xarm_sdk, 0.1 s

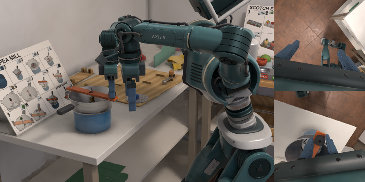R 427 -36 1025, 0 0 -100, 5 100 0, 33. L 382 303 1136, 0 0 -100, 0 -100 0, 110. Base. Camera 469 1555 1658, -8 -93 -37, -100 9 -3
right.set_servo_cartesian([426.9, -35.9, 1024.5, 179.8, 0.1, 177.0])
right.set_gripper_position(255)
left.set_servo_cartesian([382.2, 302.9, 1136.1, -180.0, -0.1, 0.1])
left.set_gripper_position(850)
base.move(0.0, 0.0, 0.0)

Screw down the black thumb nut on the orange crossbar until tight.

right.set_servo_cartesian([427.0, -34.8, 1024.5, 180.3, -0.1, 204.5])
left.set_servo_cartesian([382.3, 302.9, 1136.0, -180.0, 0.0, 0.1])
